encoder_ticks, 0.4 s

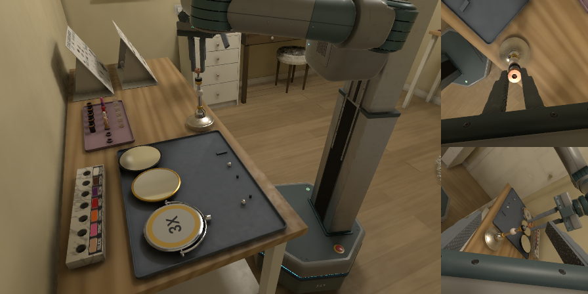R joints 76 86 -84 107 -22 73 -143, 435 -334 307, -10 94 -33, 61 32 72, 128. L joints 97 4 -91 94 -84 88 159, 533 -109 245, 0 -1 -100, 93 -37 0, 24. Torso joints 743. Base. Camera 561 920 614, -9 -81 -58, -99 11 0
2910,3022,1087,3263,1800,2877,425,128,3146,2089,1014,3116,1097,3054,3853,24,743,0,0,2048

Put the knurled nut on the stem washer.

2910,3022,1087,3263,1800,2877,425,128,3137,2087,1007,3117,1087,3046,3855,0,743,0,0,2048
